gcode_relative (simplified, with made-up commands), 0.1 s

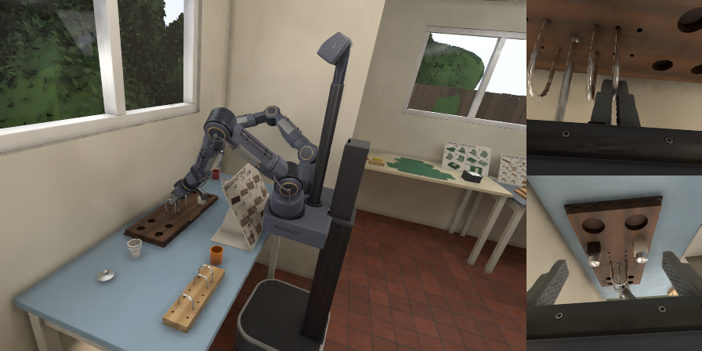R 608 -93 184, -5 57 -82, -100 -8 0, 107. L 569 264 104, 62 5 -79, -8 100 0, 5. Base. Camera -175 1153 721, 31 -87 -37, -92 -38 11

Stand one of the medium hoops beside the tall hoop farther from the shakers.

T2 G91 G1 X0.7 Y-0.2 Z-1.5 A0.0 B0.0 C0.0 S0.1
